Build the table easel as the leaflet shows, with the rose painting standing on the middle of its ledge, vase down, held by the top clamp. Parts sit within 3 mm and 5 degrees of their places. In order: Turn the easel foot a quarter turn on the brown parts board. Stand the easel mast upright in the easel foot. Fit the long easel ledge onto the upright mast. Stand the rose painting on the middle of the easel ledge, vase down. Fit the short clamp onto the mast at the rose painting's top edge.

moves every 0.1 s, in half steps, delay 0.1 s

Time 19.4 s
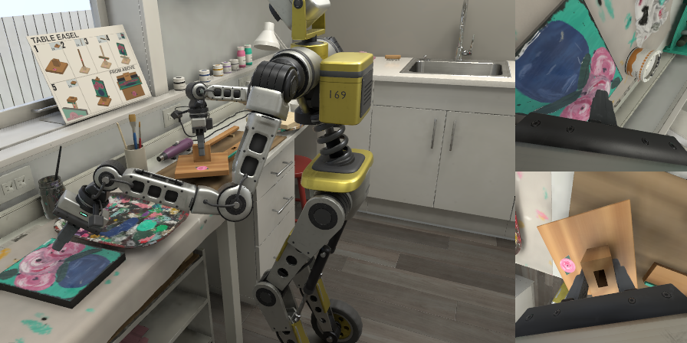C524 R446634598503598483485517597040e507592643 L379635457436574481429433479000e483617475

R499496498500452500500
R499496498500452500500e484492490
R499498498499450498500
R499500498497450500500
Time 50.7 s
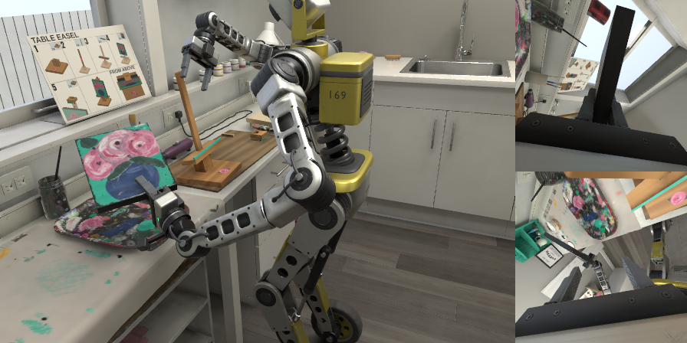C524 R446563568482571432550566556063e499561650 L427601485439457567512412455022e522590438

R438470403481450545500 L515436558513534510500
R444492403483454541500 L512450545511528509500
R452508410486462536500 L509466532509520508500
R465518425489472528500 L505482515
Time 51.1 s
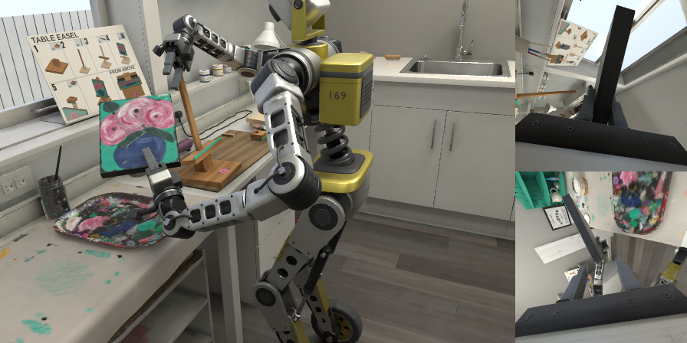C524 R434560546489557419506582557050e488564632 L429591496458449575506416446022e515588435

R479520447493482516500
R491512477
R498504494500500503500 L500498500503500500500
hold
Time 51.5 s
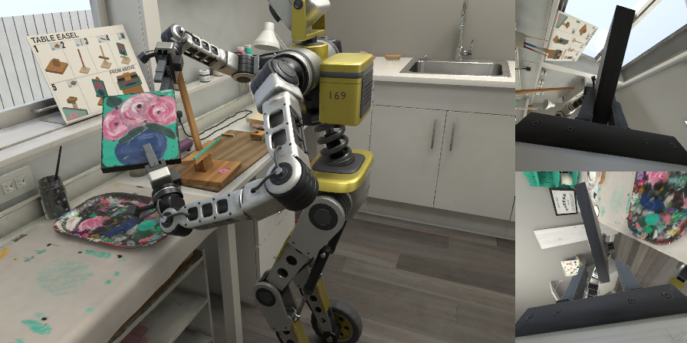C524 R431562539491554416495584555050e486566626 L430590496458448575506416446022e515588435

hold
hold
R501504492
R502508480498500501500
R500516469
